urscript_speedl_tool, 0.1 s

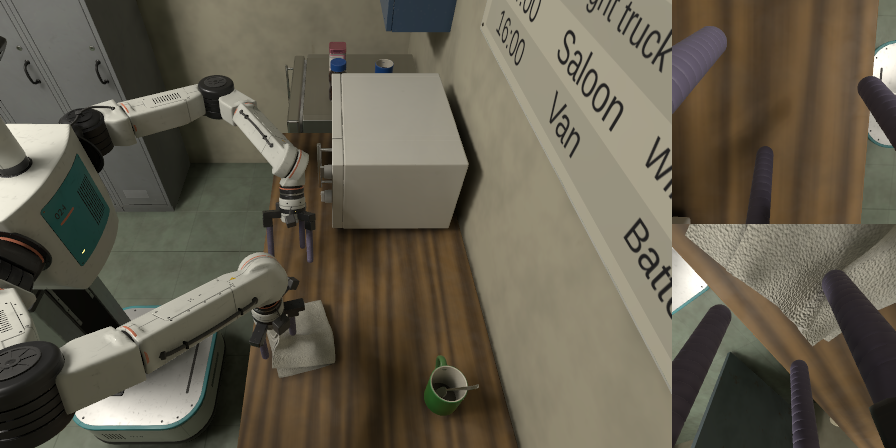R -146 920 451, -3 100 -1, 96 3 26, 80. L -109 912 693, 2 85 -53, -97 -12 -23, 110. Camera 1842, 0 75 66, 100 0 0

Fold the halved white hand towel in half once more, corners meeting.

speedl(in_tool([-0.005, -0.006, -0.068, 0.00, 0.00, 0.00]), a=5) # right
rq_move(80) # right
speedl(in_tool([0.000, 0.000, 0.000, 0.00, 0.00, 0.00]), a=5) # left
rq_move(13) # left
